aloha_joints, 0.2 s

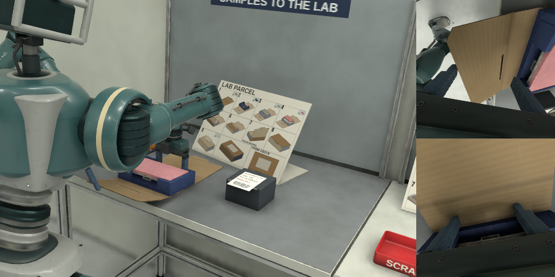R joints 92 13 -118 64 -75 66 58, 558 -94 15, 0 0 -100, -20 -98 0, 95. L joints 110 19 -126 128 -111 36 -2, 315 -13 70, 10 -39 -91, 86 -43 28, 96. Torso joints 424. Base. Camera -746 -704 665, 88 33 -34, 36 -93 6
[1.923, 0.328, -2.202, 2.236, -1.935, 0.620, -0.038, 0.87, 1.603, 0.230, -2.064, 1.112, -1.311, 1.155, 1.015, 0.86, 0.424, 0.000, 0.000, 0.000]

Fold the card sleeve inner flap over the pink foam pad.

[1.996, 0.277, -2.213, 2.258, -1.959, 0.594, -0.205, 0.86, 1.593, 0.228, -2.065, 1.104, -1.310, 1.152, 1.005, 0.86, 0.423, 0.000, 0.000, 0.000]
